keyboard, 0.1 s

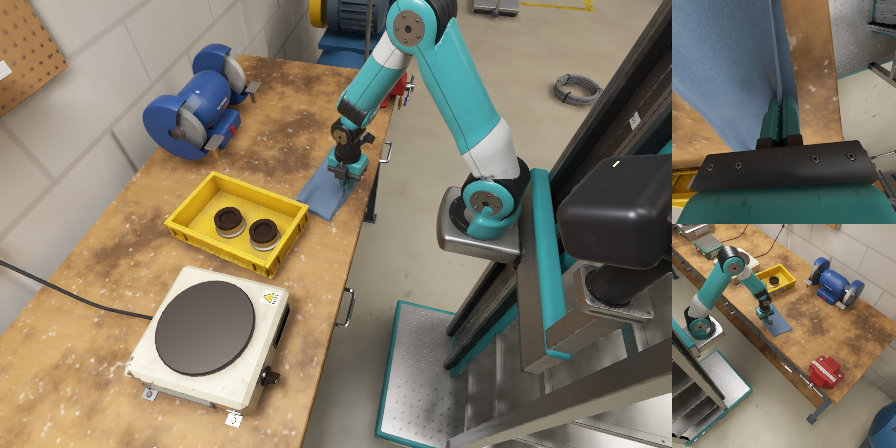R 26 736 694, 0 100 0, 89 0 -45, 3. Camera 1644, -1 80 60, 100 1 0

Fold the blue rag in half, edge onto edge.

> x3
